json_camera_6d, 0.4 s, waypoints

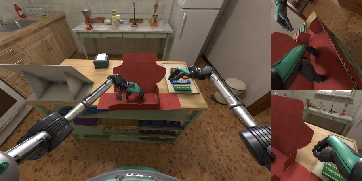R 239 -72 699, -52 53 67, -15 -83 54, 0, tips 17 48 123, 24 58 126, 6 46 122, -10 41 66, -21 39 60. L -8 47 717, 0 54 84, -99 10 -7, 81, tips 15 1 124, 24 -95 125, 7 -94 125, -10 -41 66, -22 -39 60. Base. Head 2 45. Camera 1395, 0 -68 -73
{"right": {"position": [0.239, -0.072, 0.699], "rotation": [-0.840, -0.177, -0.512, -0.153, -0.829, 0.538], "gripper": 0.000, "thumb": [0.017, 0.048, 0.123], "index": [0.024, 0.058, 0.126], "middle": [0.006, 0.046, 0.122], "ring": [-0.010, 0.041, 0.066], "little": [-0.021, 0.039, 0.060]}, "left": {"position": [-0.008, 0.047, 0.717], "rotation": [0.121, 0.838, -0.533, -0.993, 0.100, -0.069], "gripper": 0.081, "thumb": [0.015, 0.001, 0.124], "index": [0.024, -0.095, 0.125], "middle": [0.007, -0.094, 0.125], "ring": [-0.010, -0.041, 0.066], "little": [-0.022, -0.039, 0.060]}, "base": [0.000, 0.000, 0.000], "head": [0.038, 0.784]}

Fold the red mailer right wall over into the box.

{"right": {"position": [0.212, -0.121, 0.717], "rotation": [-0.794, -0.211, -0.570, -0.168, -0.825, 0.539], "gripper": 0.000, "thumb": [0.020, 0.080, 0.103], "index": [0.020, 0.035, 0.116], "middle": [0.005, 0.034, 0.114], "ring": [-0.010, 0.041, 0.063], "little": [-0.020, 0.039, 0.057]}, "left": {"position": [-0.011, 0.059, 0.729], "rotation": [0.119, 0.833, -0.540, -0.993, 0.091, -0.077], "gripper": 0.080, "thumb": [0.016, -0.001, 0.124], "index": [0.025, -0.096, 0.126], "middle": [0.007, -0.094, 0.125], "ring": [-0.010, -0.041, 0.066], "little": [-0.021, -0.039, 0.059]}, "base": [0.000, 0.000, 0.000], "head": [0.035, 0.784]}
